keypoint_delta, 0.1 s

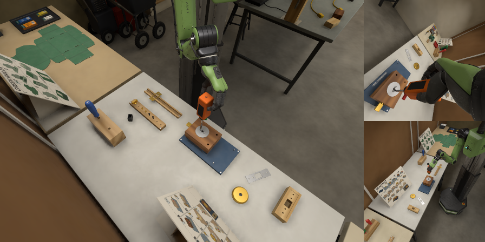R 100 533 426, -31 92 -26, 71 4 -70, 36, tips 15 19 124, 21 70 125, 4 70 125, -12 69 121. Base. Camera 806, 0 84 54, 100 -1 0

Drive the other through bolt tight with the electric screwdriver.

R500501500511501489489500511t500536488i499478493m501490496r500494498 B500500500
